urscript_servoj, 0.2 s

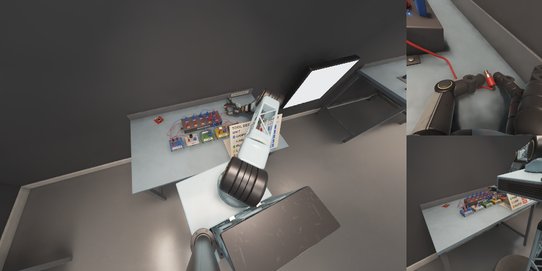R joints 51 90 10 57 64 61 -69, 789 -403 858, 66 59 -46, 74 -62 27, 20, tips 0 11 160, 30 125 157, 0 54 178, -30 125 157. Torso joints 748. Camera 3 176 1885, 49 -21 -85, -40 -92 0
servoj([0.8973, 1.5701, 0.1825, 1.0026, 1.1248, 1.0560, -1.1982])
rq_move(221)
set_thumb([0.000, 0.011, 0.160])
set_index([0.030, 0.125, 0.157])
set_middle([0.000, 0.054, 0.178])
set_ring([-0.030, 0.125, 0.157])
set_torso([0.748])

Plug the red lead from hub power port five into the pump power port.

servoj([0.8906, 1.5730, 0.1747, 0.9900, 1.1187, 1.0617, -1.1711])
rq_move(220)
set_thumb([0.000, 0.010, 0.161])
set_index([0.030, 0.128, 0.154])
set_middle([0.000, 0.055, 0.178])
set_ring([-0.030, 0.127, 0.154])
